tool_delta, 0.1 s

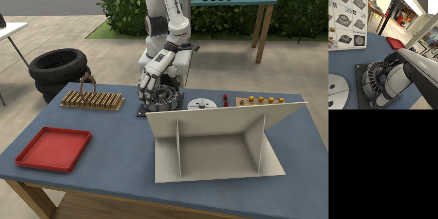R -48 576 797, 0 99 -13, -78 -8 -62, 136, tips 21 -18 173, 30 151 175, 6 155 175, -17 148 173, -40 146 146. Base. Camera 636, -4 64 77, 100 7 0

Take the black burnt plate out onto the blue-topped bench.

R500500498500500500498t499502500i500499501m500496501r500501500l500501500 B500500500
